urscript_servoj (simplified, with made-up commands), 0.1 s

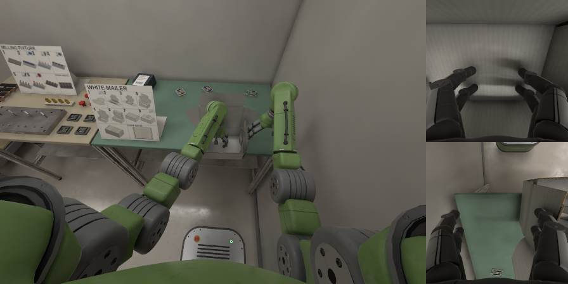R joints 2 2 70 40 54 -140 -39, 567 -210 1003, 5 0 -100, -3 100 0, 126, tips 19 -74 147, 18 74 147, -18 74 147, -18 -74 147. L joints -19 22 38 33 37 -113 -32, 585 22 877, 1 0 -100, -3 100 0, 73, tips 18 44 146, 18 -45 146, -18 -44 147, -18 44 147. Torso joints 773. Base. Head 4 56. Camera 101 4 1608, 56 4 -83, 7 -100 0
right: servoj([0.0264, 0.0357, 1.2231, 0.6935, 0.9430, -2.4403, -0.6843])
right: rq_move(0)
right: set_thumb([0.019, -0.074, 0.147])
right: set_index([0.018, 0.074, 0.147])
right: set_middle([-0.018, 0.074, 0.147])
right: set_ring([-0.018, -0.074, 0.147])
left: servoj([-0.3346, 0.3786, 0.6658, 0.5755, 0.6406, -1.9645, -0.5657])
left: rq_move(107)
left: set_thumb([0.018, 0.044, 0.146])
left: set_index([0.018, -0.045, 0.146])
left: set_middle([-0.018, -0.044, 0.147])
left: set_ring([-0.018, 0.044, 0.147])
set_torso([0.773])
set_base([0.000, 0.000, 0.0000])
set_head([0.0695, 0.9788])

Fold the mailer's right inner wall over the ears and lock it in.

right: servoj([0.0254, 0.0417, 1.2196, 0.6885, 0.9434, -2.4401, -0.6836])
right: set_thumb([0.019, -0.075, 0.147])
right: set_index([0.018, 0.076, 0.146])
right: set_middle([-0.018, 0.074, 0.146])
left: servoj([-0.3340, 0.3879, 0.6354, 0.5666, 0.6288, -1.9384, -0.5857])
left: rq_move(106)
left: set_index([0.018, -0.045, 0.148])
left: set_middle([-0.018, -0.045, 0.146])
left: set_ring([-0.018, 0.041, 0.148])
set_base([0.000, 0.000, -0.0001])
set_head([0.0684, 0.9784])
